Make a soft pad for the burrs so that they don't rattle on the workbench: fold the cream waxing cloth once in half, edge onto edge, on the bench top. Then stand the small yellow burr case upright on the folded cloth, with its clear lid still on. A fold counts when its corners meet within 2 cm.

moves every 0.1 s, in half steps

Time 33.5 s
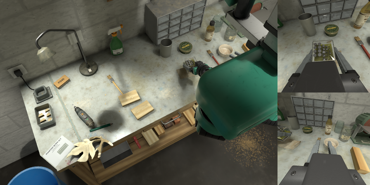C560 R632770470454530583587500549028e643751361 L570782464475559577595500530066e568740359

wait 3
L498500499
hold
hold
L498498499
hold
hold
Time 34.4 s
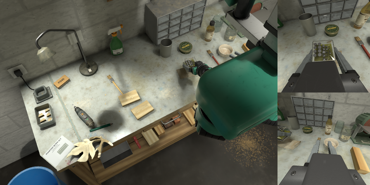C560 R632770470454530583587500549028e643751361 L570782464475559577595500530066e568740359

L503520499489504496500
L506540500481508494500
L506552500479510493500
L504552499483508494500
L503542497
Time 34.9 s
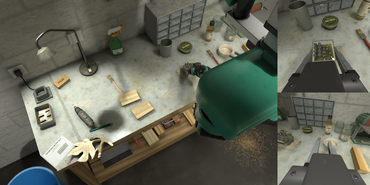C560 R632770470454530583587500549028e643751361 L571790464481568571597500526066e567738362

L501532498494502498500
L501518498
hold
hold
hold
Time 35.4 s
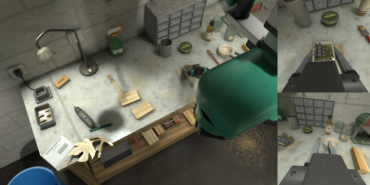C560 R632770470454530583587500549028e643751361 L571794464482570570597500525066e567737363

L499500502500500500514
hold
hold
hold
hold
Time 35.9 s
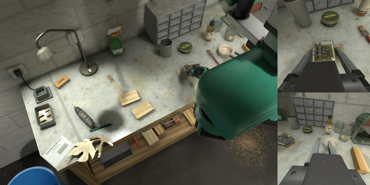C560 R632770470454530583587500549028e643751361 L571794464482570570597500525080e567737364

hold
L501496496
L502476488508500503500
L506454475517500506500
L510434457527500507500
L515424442535500510500
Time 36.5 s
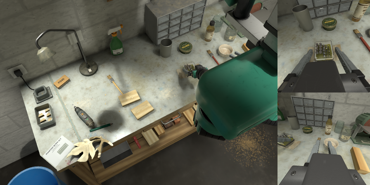C560 R632770470454530583587500549028e643751361 L572786459480562576597500525080e567742356

L517420430539500509500
L519424424543498510500
L518434422541498510500
L519448426535500510500
L513468449523500506500
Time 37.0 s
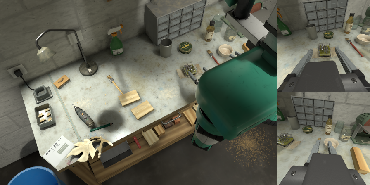C560 R632770470454530583587500549028e643751361 L576771443477537590597500525080e563749335

L506484475
L502494494506500502500
hold
hold
hold
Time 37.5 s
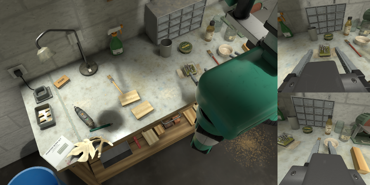C560 R632770470454530583587500549028e643751361 L577770442476533591597500525080e562750332

hold
hold
hold
hold
hold
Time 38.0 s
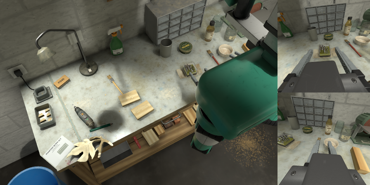C560 R632770470454530583587500549028e643751361 L577770442476533591597500525080e562750332

done
